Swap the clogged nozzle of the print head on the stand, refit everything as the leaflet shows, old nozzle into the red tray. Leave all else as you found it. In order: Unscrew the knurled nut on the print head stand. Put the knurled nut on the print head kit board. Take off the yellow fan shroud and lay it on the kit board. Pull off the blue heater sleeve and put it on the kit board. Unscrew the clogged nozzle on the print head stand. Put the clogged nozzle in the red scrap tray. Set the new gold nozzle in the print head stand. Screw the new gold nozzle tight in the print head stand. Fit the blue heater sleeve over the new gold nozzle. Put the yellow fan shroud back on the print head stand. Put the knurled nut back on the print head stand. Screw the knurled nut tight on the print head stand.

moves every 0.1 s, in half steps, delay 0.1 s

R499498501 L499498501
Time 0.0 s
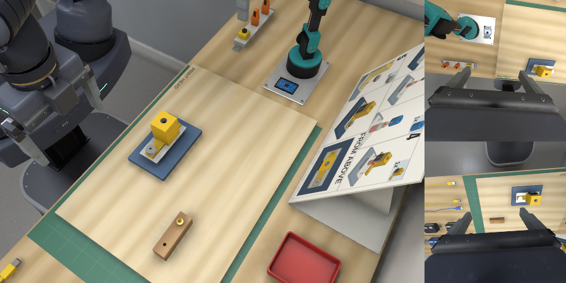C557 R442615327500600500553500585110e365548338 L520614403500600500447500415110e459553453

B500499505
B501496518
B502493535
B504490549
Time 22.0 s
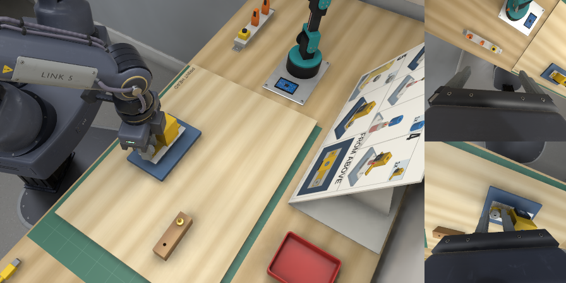C557 R463662348499600500517500598027e409555319 L515614444500600500481500402110e440553468

R499500501500614500500
R499500501499614499500
R497500500499612499500
R497498500500612500500
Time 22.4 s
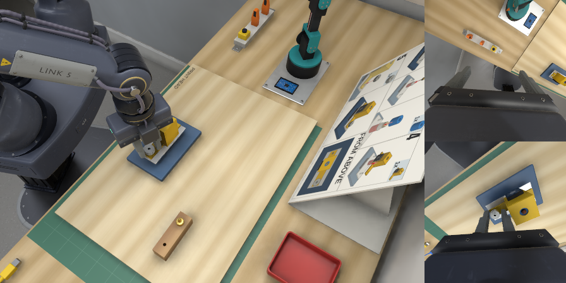C557 R463662348500600500590500543027e409554322 L515614444500600500481500402110e440553468

R497498500500612500500
R500498500500612500500e499496513
R499498499499614499500
R497498500499604499500
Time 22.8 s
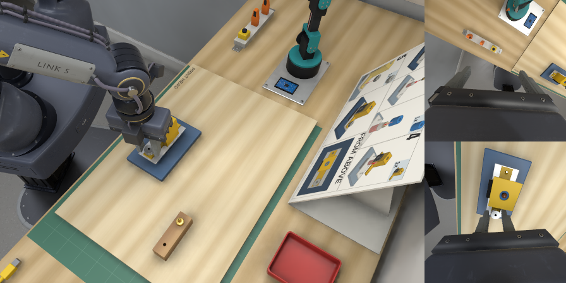C557 R463662348500600500596500473027e408552326 L515614444500600500481500402110e440553468

R499498501501576499500
R497500500501554499500
R499500499500540500500
R499500501500538500500e505492524
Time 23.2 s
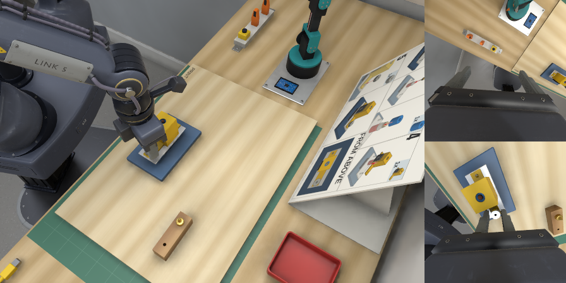C557 R463662348500600500556500417027e408551329 L515614444500600500480500402110e440553468

R499500501500540500500e505484552
R497498500500530500500e502486555
R499498499499514499500
R499498499
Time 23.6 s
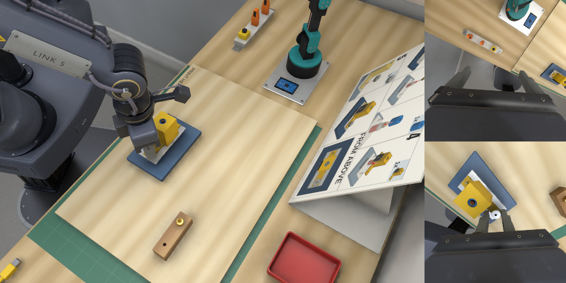C557 R463662348500600500532500405027e408548337 L515614444500600500481500402110e440553468

hold
R499498501500500500474
R500500500
hold
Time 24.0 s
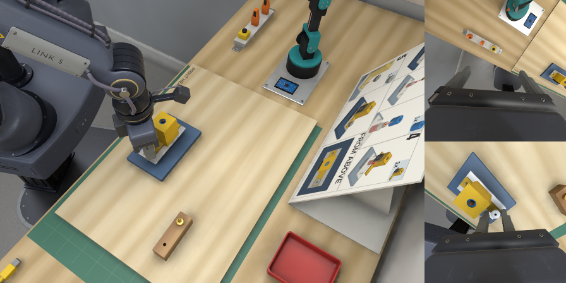C557 R463662348501600500530500405027e408548338 L515614444500600500480500402110e440553468

hold
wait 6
R497500500500498500500
R497500500500470500500e504500507
R497500500500426500500
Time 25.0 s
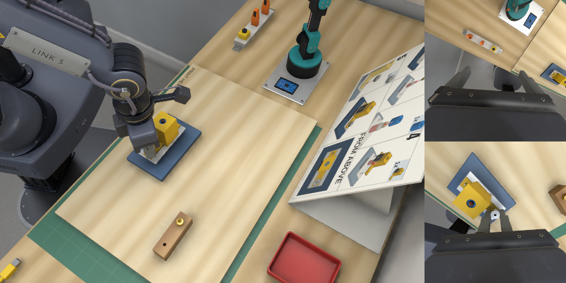C557 R463662348501600500531500405020e408548338 L515614444500600500480500402110e440553468

R499500501500398500500
R499500501500388500500
R499500501500386500500
R499500501500386500500
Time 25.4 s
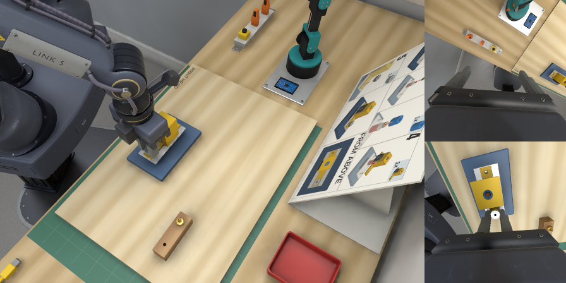C557 R463662348501600500583500444020e408549336 L515614444500600500480500402110e440553468

R499500501500388500500
R499500501500390500500
R499500501500388500500
R497500500500386500500
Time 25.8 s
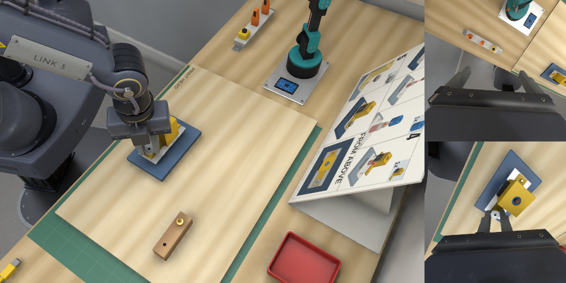C557 R463662348500600500597500523020e408550331 L515614444500600500480500402110e440553468

R497500500500384500500
R497500500500388500500
R497500500500386500500
R497500500500386500500
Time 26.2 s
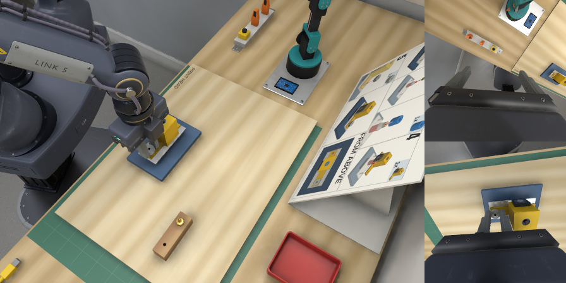C557 R463662348500600501548500588020e408551327 L515614444500600500481500402110e440553468

R497500500500386500500
R497500500500388500500
R497500500500388500500
R497500500500388500500
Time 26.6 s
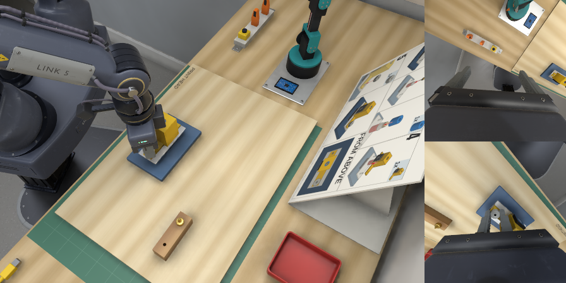C557 R463662348500600500467500594020e408553324 L515614444500600500481500402110e440553468

R497500500500386500500
R499500501500388500500
R499500501500384500500e504514476
R497500500500388500500
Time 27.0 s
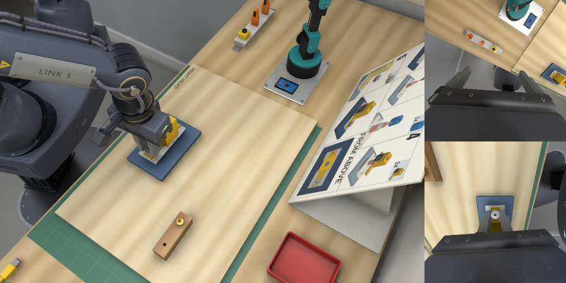C557 R463662348500600500413500549020e408555320 L515614444500600500481500402110e440553468

R497500500500386500500
R497500500500388500500
R497500500500386500500
R497500500500388500500
